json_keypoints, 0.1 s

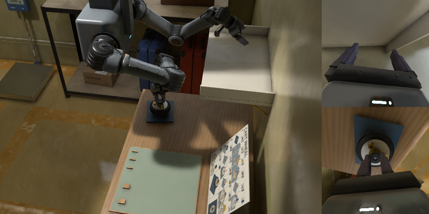R 236 54 97, 0 0 -100, -87 -50 0, 29. L 662 243 462, 59 38 -71, -22 92 31, 94. Base. Camera 529 -1406 1459, -14 71 -69, 98 18 -2
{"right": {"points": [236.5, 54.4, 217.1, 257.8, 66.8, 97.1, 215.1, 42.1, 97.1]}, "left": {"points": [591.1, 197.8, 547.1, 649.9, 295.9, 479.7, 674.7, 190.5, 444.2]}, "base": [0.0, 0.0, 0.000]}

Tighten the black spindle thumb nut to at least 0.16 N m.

{"right": {"points": [236.5, 54.4, 217.1, 275.0, 77.2, 97.1, 198.0, 31.7, 97.1]}, "left": {"points": [591.3, 198.0, 547.4, 650.1, 296.2, 480.0, 674.9, 190.8, 444.4]}, "base": [0.0, 0.1, 0.000]}
